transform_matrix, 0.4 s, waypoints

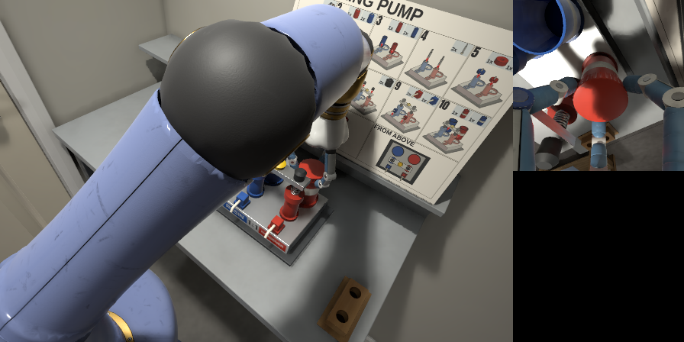R 552 -125 144, 0 -1 -100, 33 -94 1, 57, tips 0 -35 146, 33 19 146, -31 19 146. Base. Camera 105 -231 589, 61 32 -73, 54 -84 8
matrix: 0.944 0.329 -0.003 0.552 0.329 -0.944 -0.008 -0.125 -0.006 0.007 -1.000 0.144; gripper: 0.057; thumb: 0.000 -0.035 0.146; index: 0.033 0.019 0.146; middle: -0.031 0.019 0.146
base: 0.000 0.000 0.000

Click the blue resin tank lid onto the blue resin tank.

matrix: 0.944 0.329 -0.004 0.552 0.329 -0.944 -0.001 -0.125 -0.004 0.000 -1.000 0.144; gripper: 0.068; thumb: 0.000 -0.041 0.146; index: 0.036 0.021 0.146; middle: -0.036 0.022 0.146
